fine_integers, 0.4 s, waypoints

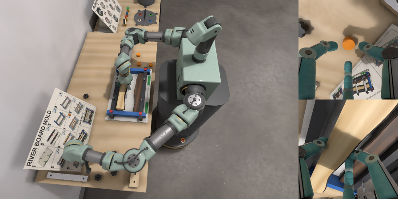R 431 -6 93, 4 0 -100, -100 -1 -4, 30, tips 0 -49 146, -1 7 144, -10 8 141. L 581 457 63, 1 0 -100, 52 86 0, 47, tips 0 32 147, 27 -16 147, -27 -16 147. Base. Camera 228 521 1002, 4 -43 -90, -100 -7 -1
43090,-604,9327,-22064,21918,-404,3028,0,-4941,14610,-61,720,14445,-1027,763,14148,58111,45738,6298,8422,30203,-35,4729,0,3161,14664,2749,-1601,14680,-2731,-1571,14673,0,0,0

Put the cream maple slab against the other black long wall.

42852,-587,8722,-22121,22121,-203,1524,0,-1111,13412,-1861,-2380,11945,1441,-777,12074,58106,45736,6302,8422,30205,-21,4707,0,3110,14662,2702,-1542,14670,-2684,-1535,14666,-3,-2,-4
